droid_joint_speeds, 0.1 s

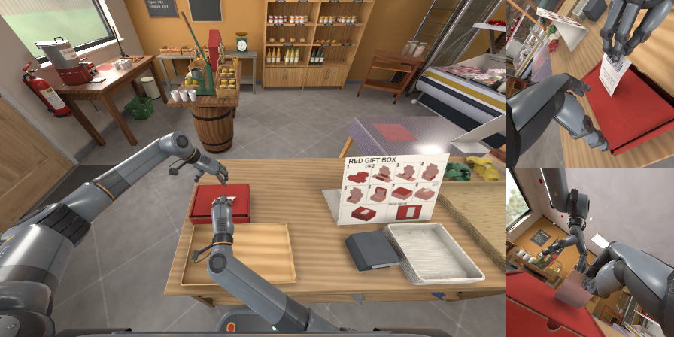R joints 0 2 -59 99 85 56 -93, 485 116 974, 88 4 -47, 47 2 88, 0, tips 17 37 122, 24 49 124, 6 50 123, -14 42 56. L joints 43 50 -43 70 -89 69 104, 595 179 969, 12 13 -98, -4 99 13, 96, tips 17 13 122, 29 -106 123, 6 -107 125, -18 -107 121. Torso joints 765. Base. Head 0 46. Camera 131 0 1522, 70 0 -72, 0 -100 0

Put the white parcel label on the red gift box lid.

[0.08, -0.02, 0.12, 0.01, 0.11, -0.15, -0.07, 1.00, 0.000, 0.000, 0.000, 0.000, 0.000, 0.000, 0.000, 0.000, 0.000, 0.000, 0.000, 0.000, 0.00, 0.00, 0.00, 0.01, 0.00, 0.00, 0.01, 0.00, 0.000, 0.000, 0.000, 0.000, 0.000, 0.000, 0.000, 0.000, 0.000, 0.000, 0.000, 0.000, 0.000, 0.000, 0.000, 0.00, 0.00, 0.00]
